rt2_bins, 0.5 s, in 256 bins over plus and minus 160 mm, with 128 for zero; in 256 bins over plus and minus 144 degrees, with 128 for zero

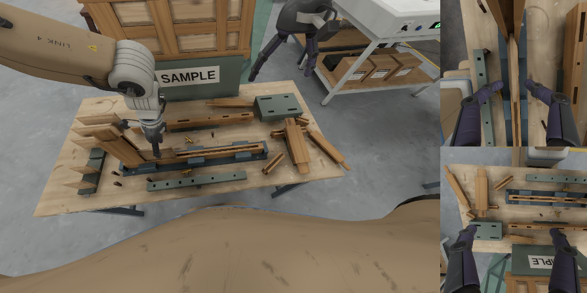R 425 -206 370, 0 0 -100, 0 100 0, 126, tips 0 -74 146, 0 74 147. L 390 173 138, -1 20 -98, 100 -1 -1, 37, tips 0 27 146, 0 -26 146. Base. Camera 111 -9 608, 47 -7 -88, -13 -99 0

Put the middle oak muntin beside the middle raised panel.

0 128 128 128 128 128 128 0 128 128 128 128 128 128 128 128 131 128 128 128 181 128 128 128 128 128 128 128 128 128
